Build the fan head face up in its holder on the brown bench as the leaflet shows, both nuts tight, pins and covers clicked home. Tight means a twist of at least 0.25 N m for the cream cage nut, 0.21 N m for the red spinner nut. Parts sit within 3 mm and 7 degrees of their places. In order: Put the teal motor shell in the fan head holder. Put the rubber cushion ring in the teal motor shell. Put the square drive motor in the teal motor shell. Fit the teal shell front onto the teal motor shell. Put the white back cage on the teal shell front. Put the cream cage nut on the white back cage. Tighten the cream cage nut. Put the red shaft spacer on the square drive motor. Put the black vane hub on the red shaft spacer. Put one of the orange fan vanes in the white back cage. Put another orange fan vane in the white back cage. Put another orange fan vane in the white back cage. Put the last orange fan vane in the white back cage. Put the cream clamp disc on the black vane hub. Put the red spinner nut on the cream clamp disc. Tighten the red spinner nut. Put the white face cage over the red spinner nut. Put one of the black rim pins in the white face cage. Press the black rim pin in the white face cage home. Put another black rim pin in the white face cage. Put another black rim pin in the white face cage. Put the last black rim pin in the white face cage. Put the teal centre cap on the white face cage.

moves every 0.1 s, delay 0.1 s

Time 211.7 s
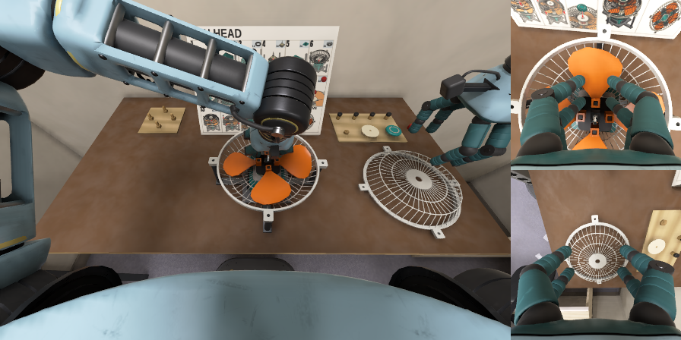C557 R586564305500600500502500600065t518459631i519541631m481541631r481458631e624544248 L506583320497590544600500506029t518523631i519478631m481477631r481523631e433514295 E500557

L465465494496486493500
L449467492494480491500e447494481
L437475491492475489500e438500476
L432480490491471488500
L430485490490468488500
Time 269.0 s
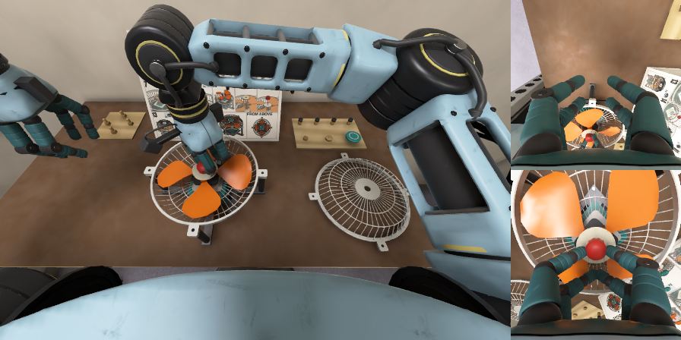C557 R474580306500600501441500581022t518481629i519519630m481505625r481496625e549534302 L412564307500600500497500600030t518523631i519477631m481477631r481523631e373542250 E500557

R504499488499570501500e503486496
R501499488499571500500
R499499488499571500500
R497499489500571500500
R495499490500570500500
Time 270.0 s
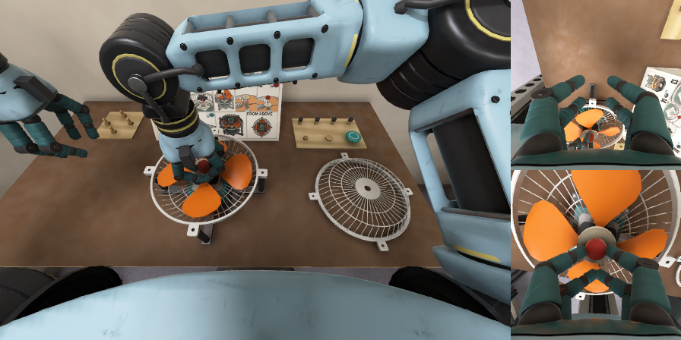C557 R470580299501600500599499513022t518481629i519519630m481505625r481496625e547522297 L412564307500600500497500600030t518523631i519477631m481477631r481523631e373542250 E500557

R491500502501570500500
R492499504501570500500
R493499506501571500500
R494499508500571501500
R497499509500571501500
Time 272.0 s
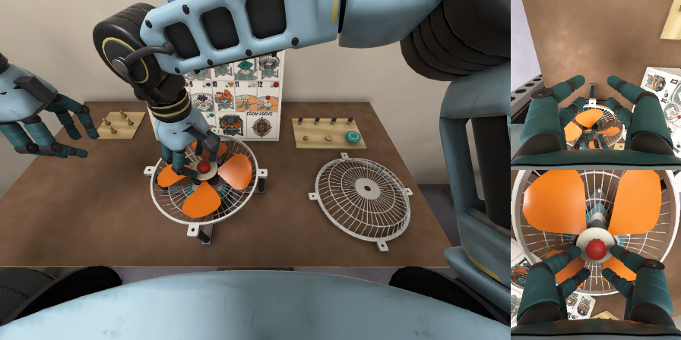C557 R466580306500600500444500417040t518472631i519528631m481519629r481481629e539508286 L412564307500600500497500600030t518523631i519477631m481477631r481523631e373542250 E500557

R499499488500430500500m500506501
R501499488500430500500m500503501r500496501
R504499488500430500500
R506500489500431501500e508511510
R508500490500431500500m500501500
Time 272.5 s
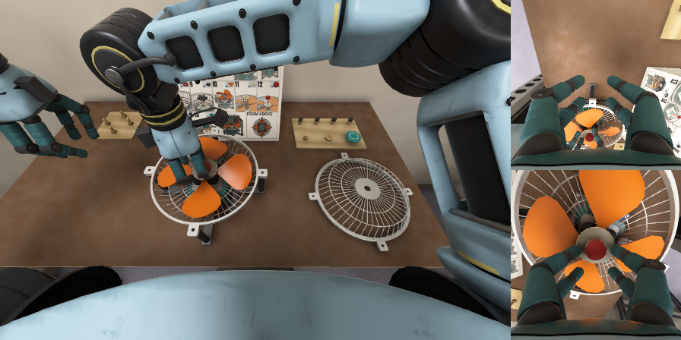C557 R466580302501600500543500409039t519473631i519528631m481527631r481473631e541514292 L412564307500600500497500600030t518523631i519477631m481477631r481523631e373542250 E500557

R509500492500431500500
R510499493500430500500
R511500495500430500500
R512500498500430500500
R512500500500431500500
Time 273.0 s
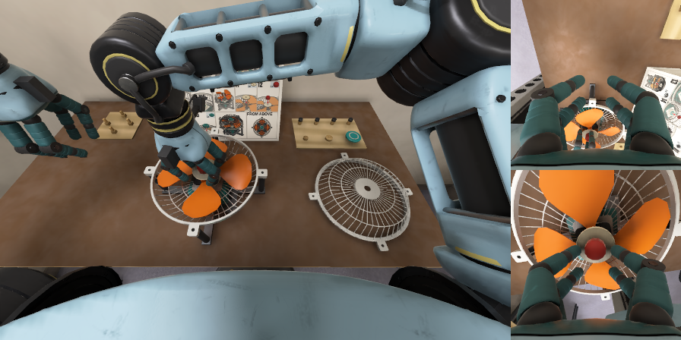C557 R469580299500600500599500490039t519473631i519528631m481528631r481473631e545520296 L412564307500600500497500600030t518523631i519477631m481477631r481523631e373542250 E500557

R512499503500431500500
R511499505500431500500e509515508
R509500507500430500500e507514507
R508500507500430500500e505513506
R506500509500430500500e503512505
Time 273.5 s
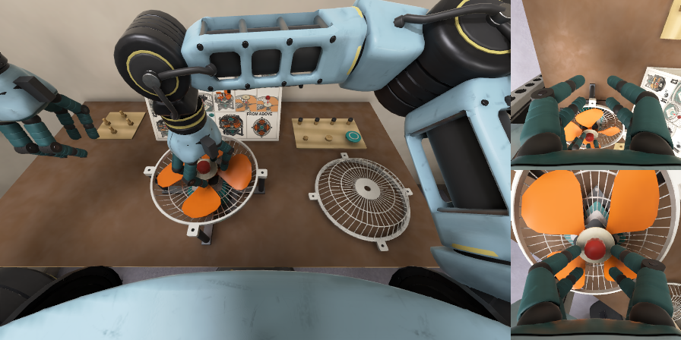C557 R473580301500600500560500580039t519473631i519528631m481528631r481473631e550526300 L412564307500600500497500600030t518523631i519477631m481477631r481523631e373542250 E500557

R504500510500430500500e501513505
R501500510500430500500
R499500510500430500500
R496499509500430500500
R495499508500430500500
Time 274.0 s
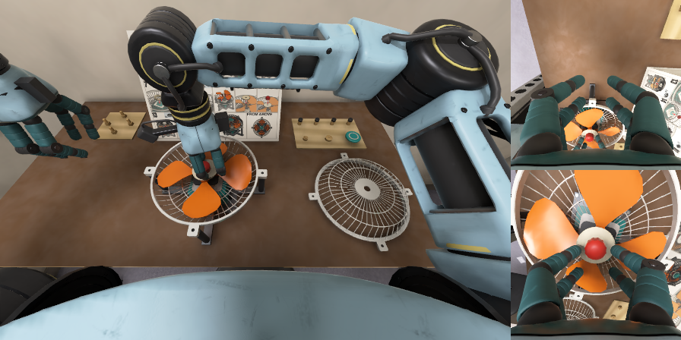C557 R474580305500600500472500596039t519473631i519528631m481528631r481473631e551532302 L412564307500600500497500600030t518523631i519477631m481477631r481523631e372542250 E500557

R493499507501431500500
R493500504501434500500
R494500502501453500500
R498500500500475500500
hold
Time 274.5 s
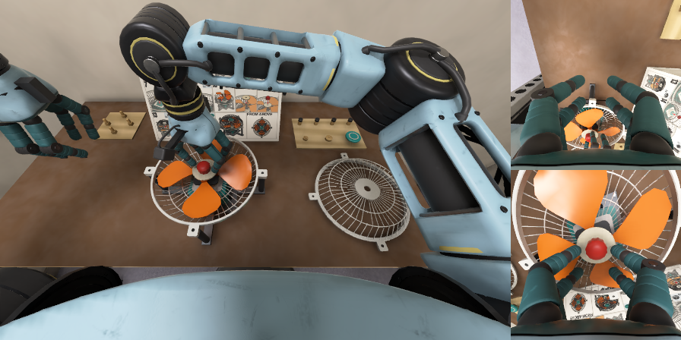C557 R471580308500600500404500529039t519473631i519528631m481528631r481473631e547536302 L412564307500600500497500600030t518523631i519477631m481477631r481523631e373542250 E500557

hold
hold
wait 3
R500500499t500512500i500488500m500488500r500512500
R500500499500504500500
R503501497500524500500t500508500i500491500m500492500r500508500
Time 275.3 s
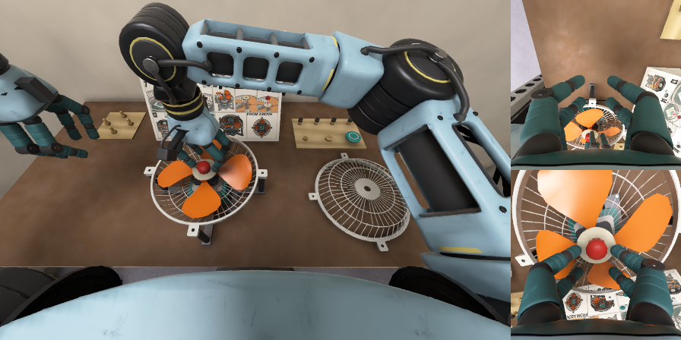C557 R471580308500600500403500526039t519473631i519528631m481527631r481473631e547536302 L412564307500600500497500600030t518523631i519477631m481477631r481523631e373542250 E500557

R507500495500547500500t500508497i500486495m500487495r500514495
R509500493500565500500t500521490i500468483m500471484r500529484
R509500491500571500500t500530483i500457471m500462473r500538472e509489498
R507500490500573500500t500528484i500459473m500472480r500528479
R505499488501573500500t500530484i500457472m500474482r500526481
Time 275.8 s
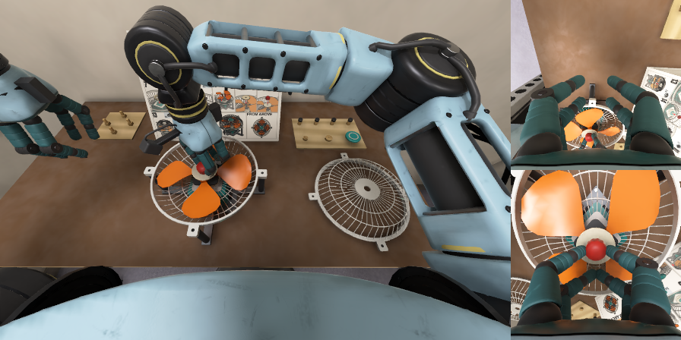C557 R473580306500600500438500578022t519481630i519520631m481505625r481495625e549534302 L412564307500600500497500600030t518523631i519477631m481477631r481523631e372542250 E500557

R502499488500574500500i500456471r500526481
R500499487500574500500t500531483i500455468m500471479r500528479
R498499488500574501500
R496499489500573500500
R494499490500573500500e492482492
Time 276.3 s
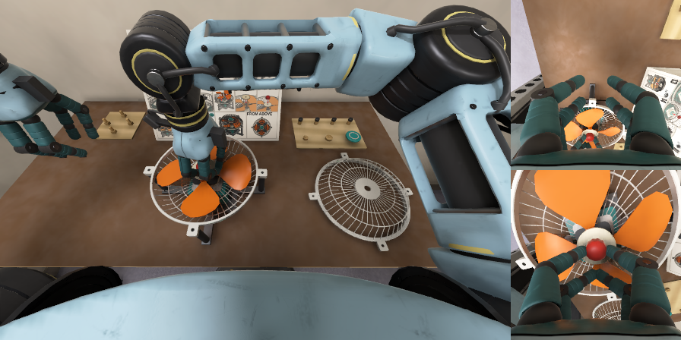C557 R474580302500600500530500595022t519482630i519520631m481505625r481495626e550528301 L412564307500600500497500600030t518523631i519477631m481477631r481523631e372542250 E500557

R492499492500573500500t500531484i500455469m500473479
R490499494500574501500
R490499497500574501500t500530484i500456470m500473480r500528479
R490499499500574501500
R490499501500573500500t500530485i500456471m500474481r500527480
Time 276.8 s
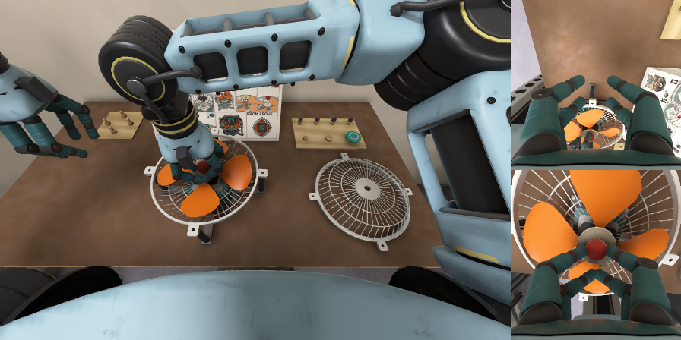C557 R470580299501600500598499519022t519482630i519520631m481505626r481495626e546522297 L412564307500600500497500600030t518523631i519477631m481477631r481523631e373542250 E500557

R491499504500573500500
R492499506501573500500
R494499508501573500500e489486488
R496499509501573500500e490485487
R498499510501573501500
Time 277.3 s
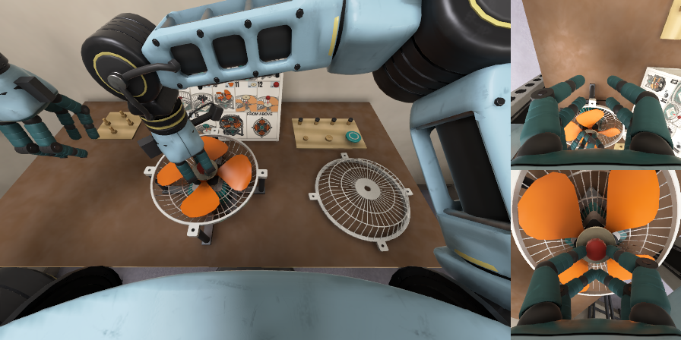C557 R466581301501600499554499416022t519482630i519519631m481505626r481495626e541516293 L412564307500600500497500600030t518523631i519477631m481477631r481523631e373542250 E500557

R500499509501570501500
R501499507501550501500t500529485i500457471r500526481
R502499503500527500500
hold
hold
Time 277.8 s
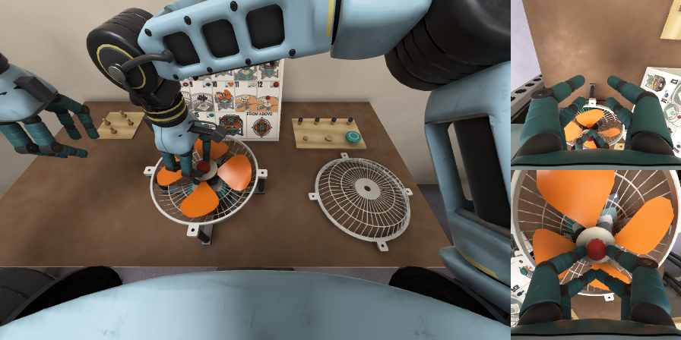C557 R465580305500600500472500404022t518481630i519519631m481505626r481495626e539511289 L412564307500600500497500600030t518523631i519477631m481477631r481523631e373542250 E500557

hold
R502499502500522500500
R504499504500541500500
R504499504501540500500
R503499502501523500500
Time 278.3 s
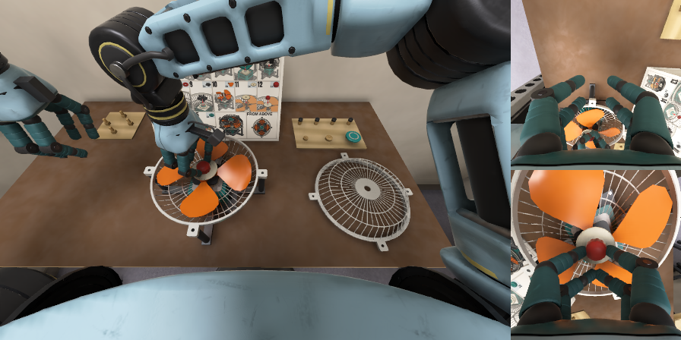C557 R465581306500600499452499412022t518481630i519519631m481505626r481495626e539510288 L412564307500600500497500600030t518523631i519477631m481477631r481523631e373542250 E500557

hold
R501499499500502500500
hold
R501499499500503500500
R502499500500513500500
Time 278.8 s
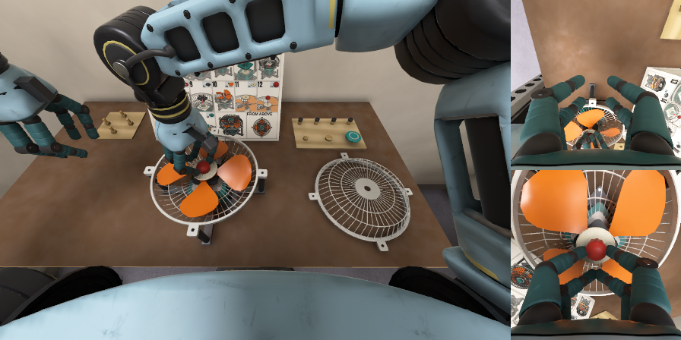C557 R466580307500600500436500423022t518481630i519519631m481505626r481495626e539509287 L412564307500600500497500600030t518523631i519477631m481477631r481523631e373542250 E500557

R503499501500524500500
R503499501500522500500
R502499500500514500500i499457471r500527481
Ri499457471
R501499499i499457471
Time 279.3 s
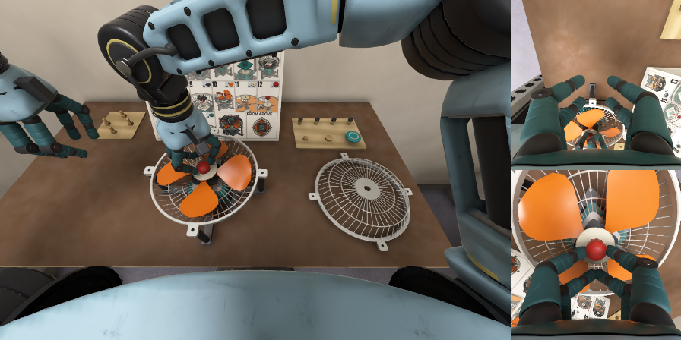C557 R467581307500600499420499439022t518481630i519519631m481505626r481495626e538508286 L412564307500600500497500600030t518523631i519477631m481477631r481523631e372542250 E500557

Ri498457471
R501499499501503500500t501529486i498457471
R503499500501516500500i498457471m500475482
R505499501500528500500i498457471r500526481
R505499501500527500500i498457472
Ri498458472
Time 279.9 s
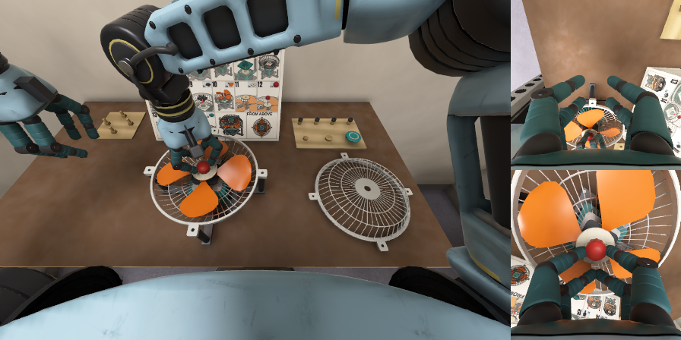C557 R467580308500600500410500456022t517481630i519519631m481505626r481495626e538507285 L412564307500600500497500600030t518523631i519477631m481477631r481523631e373542250 E500557

Rt502528486i498458472
Ri498458473m500475483r500525482
Ri498458473
Rt501522491i498466482m500481488r500520488
R501499499t500508498i499487496m500493497r500507497
R501498499t500499500i500501500m500501500r500499500
Rt500497500i500503500m500503500r500497500
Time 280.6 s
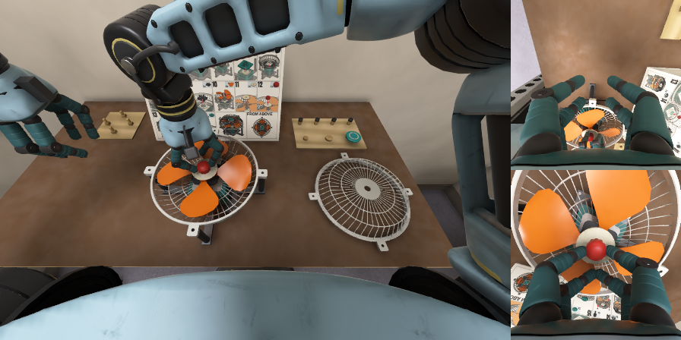C557 R468580308500600500407500463023t518481630i519520631m481505626r481495627e539506284 L412564307500600500497500600030t518523631i519477631m481477631r481523631e373542250 E500557

R501497499t500495500i500505500m500504500r500495500
Rt500489500i500510500m500517503r500483503
Rm500519504r500481504
Rt501495500i500505499m500517503r500483503
Ri500501500m500511502r500490502
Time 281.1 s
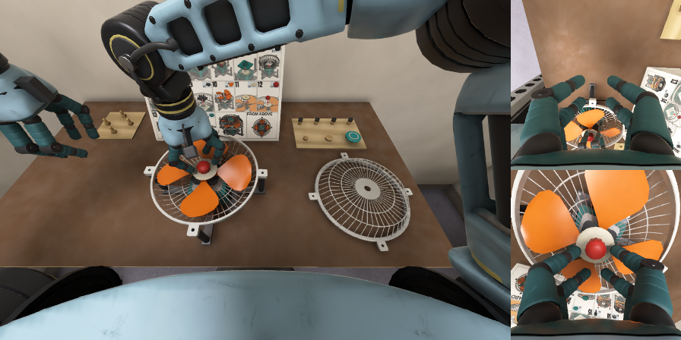C557 R468580308500600500407500464042t518470631i519529631m481518629r481481629e539506284 L412564307500600500497500600030t518523631i519477631m481477631r481523631e373542250 E500557

Rr500494501
hold
Rm500502500
hold
Rm500501500
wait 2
R502483503500498500500 L515497498
R504466507500497500500 L529495497i500499500
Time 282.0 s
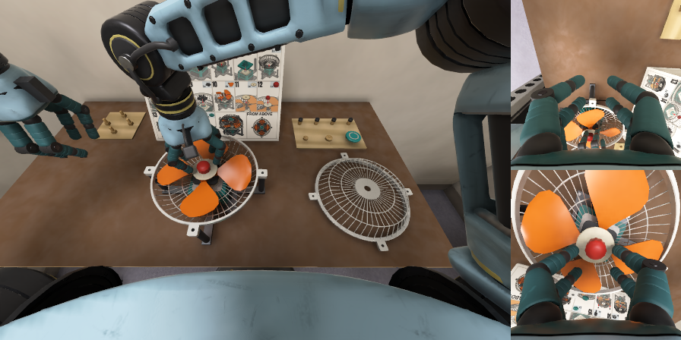C557 R468580308500600500407500464044t519470631i519530631m481530631r481470631e539506284 L412564307500600500497500600030t518523631i519477631m481477631r481523631e373542250 E500557

R508448512500494500500 L542495496
R513440516500493500500i500498500m500499500r500501500 L547496496t500501500m500499500r500501500
R519437518500491500500t500501500i500500499m500500501r500499500 L548499496i500499500
R525437518500490500500r500499500 L549501496i500499500
R533441517500489500500i500501500r500499500 L549502496t500501500i500499500m500499500r500501500e514477521
